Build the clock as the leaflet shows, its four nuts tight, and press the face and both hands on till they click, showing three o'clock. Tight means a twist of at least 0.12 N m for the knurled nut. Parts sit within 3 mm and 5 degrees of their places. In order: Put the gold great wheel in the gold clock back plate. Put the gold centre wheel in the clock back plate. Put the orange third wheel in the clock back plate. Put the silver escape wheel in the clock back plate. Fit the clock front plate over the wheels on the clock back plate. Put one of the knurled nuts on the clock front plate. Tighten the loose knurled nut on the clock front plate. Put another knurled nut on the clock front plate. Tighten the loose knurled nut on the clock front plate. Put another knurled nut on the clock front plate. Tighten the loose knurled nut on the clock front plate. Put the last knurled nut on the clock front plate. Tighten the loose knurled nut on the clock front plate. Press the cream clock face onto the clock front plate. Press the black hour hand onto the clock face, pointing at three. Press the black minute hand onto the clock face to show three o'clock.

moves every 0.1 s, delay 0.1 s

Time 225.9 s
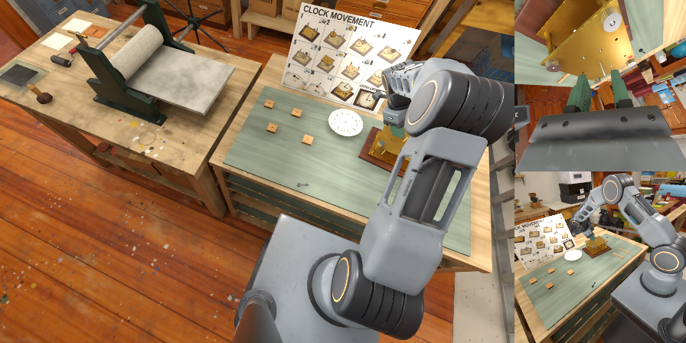C564 R619649358556578472563482575034e568563305

R498498501470459487500
R494498506470459487500
R490498510470460487500
R486500514470460486500
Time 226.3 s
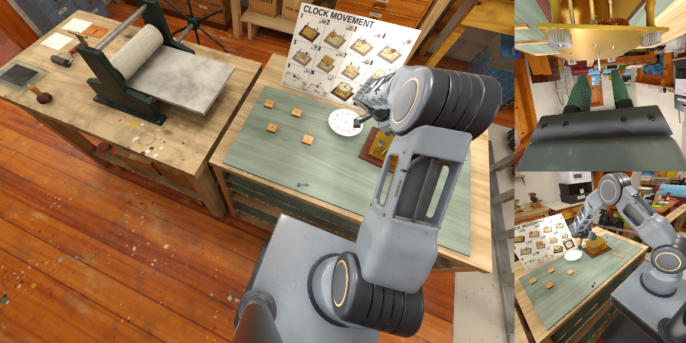C564 R618649359583554487505517598034e562562306

R481503516469460486500
R476505517469461485500
R471508518470461485500
R465512517470461484500
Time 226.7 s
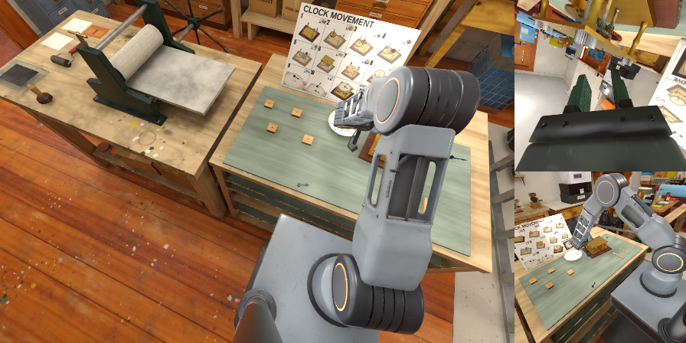C564 R608650366591535520461563567034e556563308

R460516516471461483500
R454521513472461482500
R451526510474461483500
R454530505478466485500
